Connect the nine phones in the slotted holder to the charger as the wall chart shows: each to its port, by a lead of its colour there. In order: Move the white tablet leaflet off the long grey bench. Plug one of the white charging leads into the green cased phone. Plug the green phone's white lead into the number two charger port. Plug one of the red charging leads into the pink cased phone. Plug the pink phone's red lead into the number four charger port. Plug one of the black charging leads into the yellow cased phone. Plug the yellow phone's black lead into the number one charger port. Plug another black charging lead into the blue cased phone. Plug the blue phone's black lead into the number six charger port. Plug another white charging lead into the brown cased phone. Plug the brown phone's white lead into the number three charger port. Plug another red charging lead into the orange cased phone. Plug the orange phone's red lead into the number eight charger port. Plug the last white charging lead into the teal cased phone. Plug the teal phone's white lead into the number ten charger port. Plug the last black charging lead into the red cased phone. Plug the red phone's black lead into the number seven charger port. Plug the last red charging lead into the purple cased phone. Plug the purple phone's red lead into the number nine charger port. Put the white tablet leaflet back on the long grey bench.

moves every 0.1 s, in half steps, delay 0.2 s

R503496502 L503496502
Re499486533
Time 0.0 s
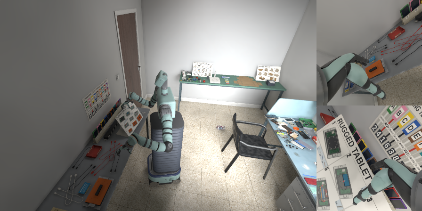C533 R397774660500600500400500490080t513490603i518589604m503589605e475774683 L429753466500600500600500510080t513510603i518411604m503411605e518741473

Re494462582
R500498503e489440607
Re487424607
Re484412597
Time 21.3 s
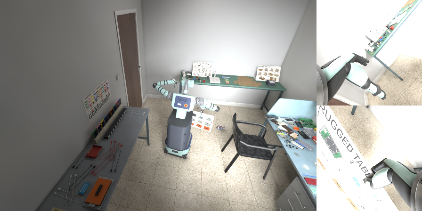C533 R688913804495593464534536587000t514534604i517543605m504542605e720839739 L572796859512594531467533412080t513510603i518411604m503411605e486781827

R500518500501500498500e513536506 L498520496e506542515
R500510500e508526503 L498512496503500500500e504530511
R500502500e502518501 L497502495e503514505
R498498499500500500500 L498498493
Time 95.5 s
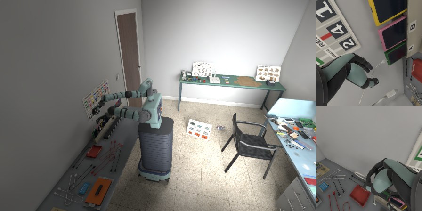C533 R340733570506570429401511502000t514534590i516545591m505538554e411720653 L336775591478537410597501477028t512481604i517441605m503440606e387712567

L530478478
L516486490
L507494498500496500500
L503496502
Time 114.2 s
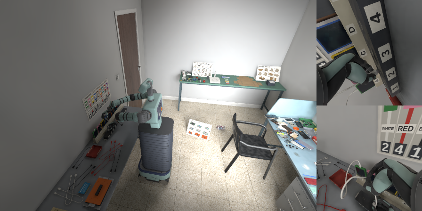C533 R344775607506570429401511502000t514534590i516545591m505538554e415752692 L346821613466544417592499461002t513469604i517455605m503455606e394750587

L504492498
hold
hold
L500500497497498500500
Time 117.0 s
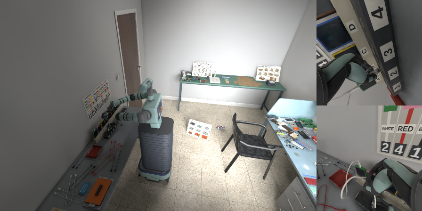C533 R344775607506570429401511502000t514534590i516545591m505538554e415752692 L345820613466541415593502464001t515470604i517455605m505457605e395751588

R503486492 L502482494m498513491
R502474484 L498466486
R499456466 L495452468500496500500t502470485m498512493
R497440446 L494440449500492500500m501507496
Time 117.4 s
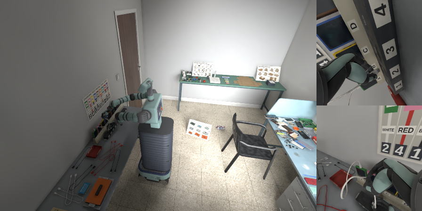C533 R344773606506570429401511502000t514534590i516545591m505538554e415751691 L344817611466541415593502464001t515470604i517455605m503458604e393748586

R496422431 L489426433500490500500
R495410419 L488414422498490499500m500509495
R495406417 L489410417498488499500
R496408418 L488410419498488499500m499511494e490422436
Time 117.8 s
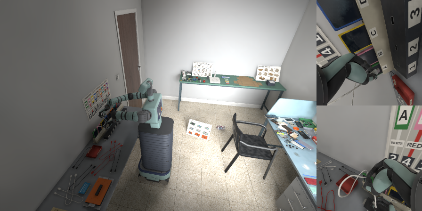C533 R342757591507570429401511502000t514534590i516545591m505538554e410740678 L342802598471541413595501469001t515470604i517455605m506457604e386733573

R497412423 L489414424498488499500t501470484m497513492
R497420433 L491422434498490499500m499511494
R499440450 L493440451500492500500m501506497
R499458469 L496460466499494502500
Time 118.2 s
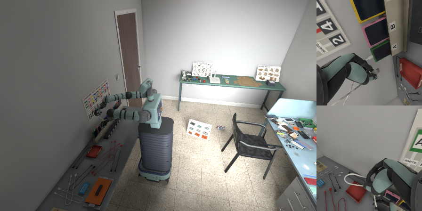C533 R340738574507570429401511501000t514534590i516545591m505538554e410725658 L339784581478541412597500476001t515470604i517455605m503458604e385717558

R500478487 L498478486497496500500
hold
R503496505 Lt501470485m501508495
hold
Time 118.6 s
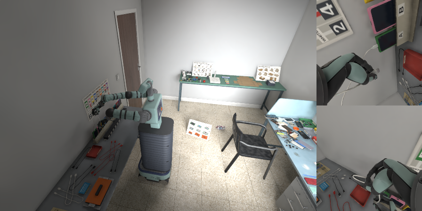C533 R340733570506570429401511502000t514534590i516545591m505538554e412721652 L339779576480541411598500478001t515470604i517455605m504457605e386713555

hold
Lt500470485m499510494
R506498502 L504496501
R508498503
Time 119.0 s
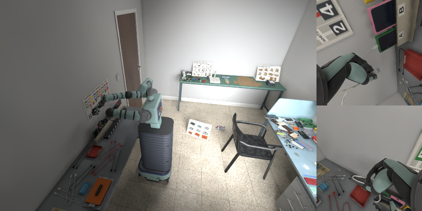C533 R340733570506570429401511502000t514534590i516545591m505538554e411721652 L338779576480541411598500479001t515470604i517455605m505457605e386713555

L505498504
hold
hold
Lt500471486i499519490m499510495
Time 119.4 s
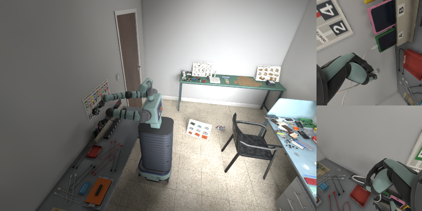C533 R340733570506570429401511502000t514534590i516545591m505538554e411721653 L339779577480541411598500478001t515470604i517455605m505457604e386713555

Lt500485495i500509496m499505498
Lt501500500i500499500m501500500
Lt501501500m503499500
Lt500501500i499498500m501498500
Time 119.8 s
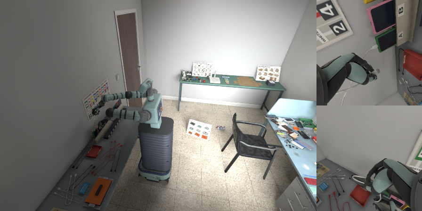C533 R340733570506570429401511502000t514534590i516545591m505538554e411721652 L339779576480541411598500478003t514471605i518455605m503456605e386713555

Lt500501500i500498500m501498500
Lt500502500i500497500m501497500
Lt499508499i500491500m500489500
Lt498508499i500489500m499487500
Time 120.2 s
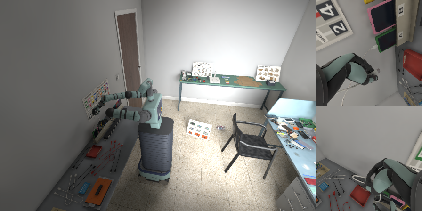C533 R340733570506570429401511502000t514534590i516545591m505538554e411721653 L339779577480541411598500478008t515473605i517452605m505454605e386713555

Lt498506500
Lm499495500
hold
hold
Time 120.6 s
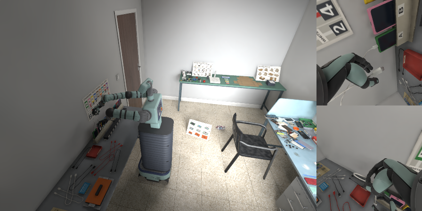C533 R340733570506570429401511502000t514534590i516545591m505538554e411721653 L339779577480541411598500478027t513481604i517441605m504441605e386713555

hold
hold
hold
hold
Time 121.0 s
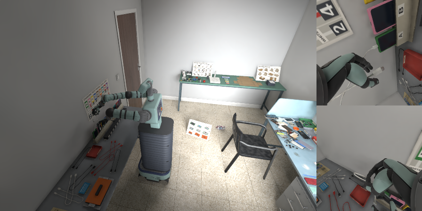C533 R340733570506570429401511502000t514534590i516545591m505538554e411721653 L339779577480541411598500478028t513481605i517441605m504441605e386713555

L505490509
L507484523
L509476530
L511466532
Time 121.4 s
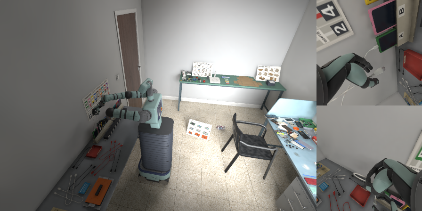C533 R340733570506570429401511502000t514534590i516545591m505538554e411721653 L339778579480541411598500478028t513481605i517441605m504441605e386713556

L509460525
L504458514
L503468505
L503484502
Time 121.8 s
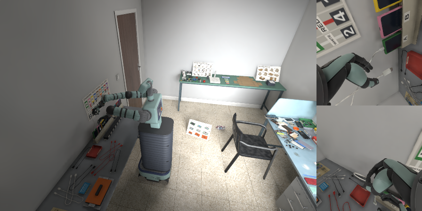C533 R340733570506570429401511502000t514534590i516545591m505538554e411721652 L340770584480541411598500478028t513481605i517441605m504441605e387708559

R503496502
hold
hold
hold
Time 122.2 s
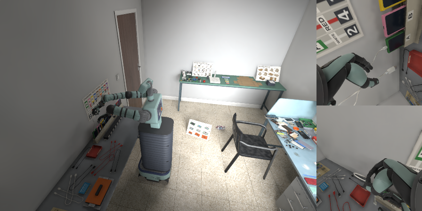C533 R340733570506570429401511502000t514534590i516545591m505538554e411721652 L340769584480541411598500478028t513481605i517441605m504441605e388707559

hold
R505496504 L503496502
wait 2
L503500500
L501516496500498500500
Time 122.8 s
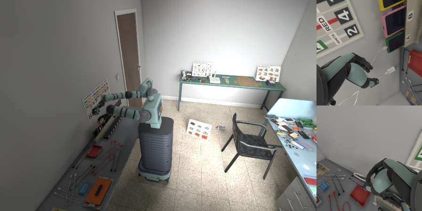C533 R340733570506570429401511502000t514534590i516545591m505538554e411721653 L340769584480541411598500478028t513481605i517441605m504441605e388707559

L499534489499496502500
L497544482499496502500
L496548476499496502500
L496540473
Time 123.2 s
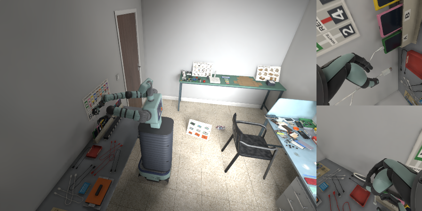C533 R340733570506570429401511502000t514534590i516545591m505538554e411721653 L339776581482540410598501481028t513481605i517441605m504441605e386712560

L497526475500500500500
L500510484
hold
hold
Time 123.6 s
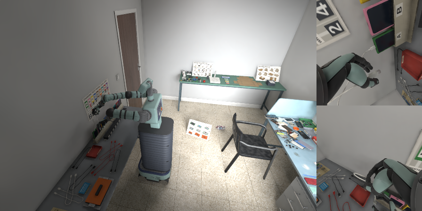C533 R340733570506570429401511502000t514534590i516545591m505538554e411721653 L338783576483540410598501482028t513481605i517441605m504441605e385716557

hold
L506496505t500498500
L508494506t500493499i500503500m500502500
Lt500497500i500502500
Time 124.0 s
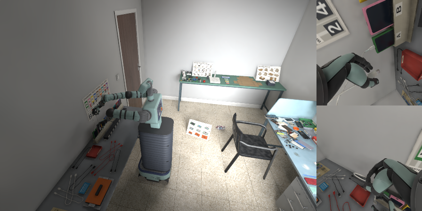C533 R340733570506570429401511502000t514534590i516545591m505538554e411721653 L338783576483540410598501482028t513481605i517441605m504441605e385716557

Lt500495500i500504500m500505500
Li500504500
Lt500496500i500504500m499505500
Lt500496500i500505500m499505500
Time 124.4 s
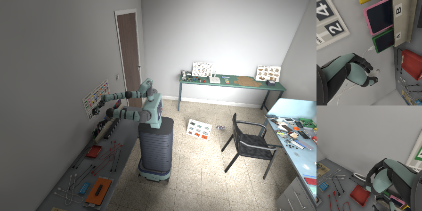C533 R340733570506570429401511502000t514534590i516545591m505538554e411721653 L339782577483540410598501482019t513476605i517444605m504444605e386716558

Lt500496500i500505500m500505500
Lt500496500i500505500m500505500
Lt500496500i500505500m500505500
Lt500495500i500505500m500505500
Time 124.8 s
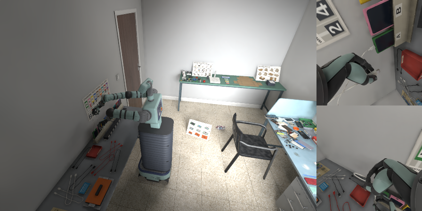C533 R340733570506570429401511502000t514534590i516545591m505538554e411721653 L339782577483540410598501482008t513471605i517450605m503451605e386716558

Lt500499500i500502500m500501500
Lt501489496i500506497m500503498
Lt502480492i500512495m501505497
Lt502475489i499515493m501508496
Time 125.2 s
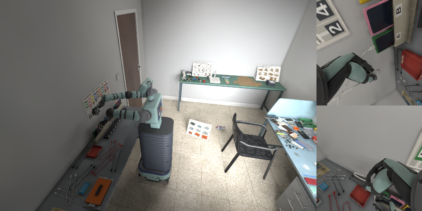C533 R340733570506570429401511502000t514534590i516545591m505538554e411721653 L339782577483540410598501482004t513470605i517453606m503453606e386716558

Lt502477489
R503498505 L503498505t502477489i499516493m500509496
R505502522 L508500522
R508510545 L512504543500502500500
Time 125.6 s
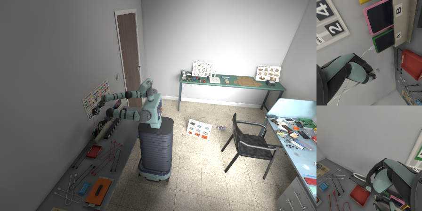C533 R340733570506570429401511502000t514534590i516545591m505538554e411721653 L339782577483540410598501482002t513468604i515453605m504454605e385716558

R510518574 L516510574497504500500
R513526600500500500500e490536602 L518516596497504500500
R514532611e500538610 L522518607498504499500
R516538612 L525522610500506500500
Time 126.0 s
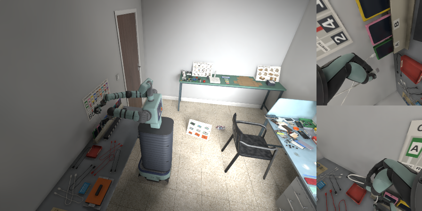C533 R342738585505570429401510503000t514534590i516545591m505538554e409728671 L341785591481539410598500480002t514467604i515452605m503454605e386720571

R513550592 L522538591499506502500
R511564567 L516552566
R506576538 L510570536t501478490i501518492
R503584512 L504582511
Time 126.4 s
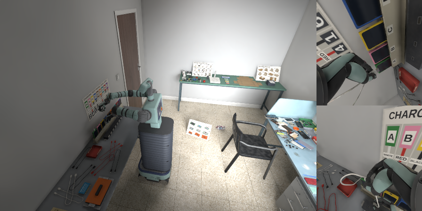C533 R344749605505570428401510503000t514534590i516545591m505538554e412738690 L346794612479537410597500478001t514467604i515452605m503454605e392732588

R502586501 L501586498
R501582498 L501582496i496514493
R504566498 L502566497
R504546498 L502546497
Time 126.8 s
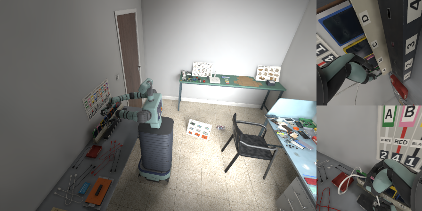C533 R344769607506570429401511502000t514534590i516545591m505538554e415750692 L346813614479537410597500478002t513469605i521455605m503453606e397749593

R503522500 L502522497
R503504500
hold
hold
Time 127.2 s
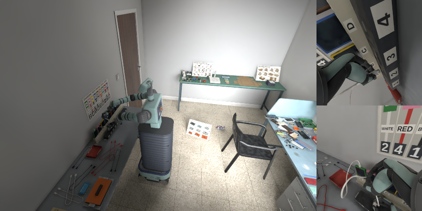C533 R344775607506570429401511502000t514534590i516545591m505538554e416754692 L346820614479537410597500477002t512469604i519454605m503453606e400755594

hold
L502496497t503476489m501509495
R501498496 L502496494
L499496494
hold
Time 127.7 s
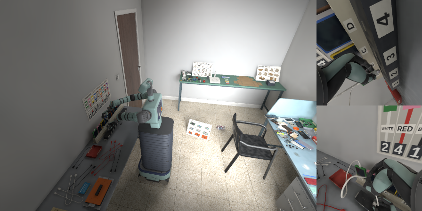C533 R344775607506570429401511502000t514534590i516545591m505538554e416754691 L346820614478538410597500477002t512469604i519455605m504453605e400755594

hold
L504498498
Lt505473487i498515493m500510495
L504498498500504503500t505469483i498518490m500512493
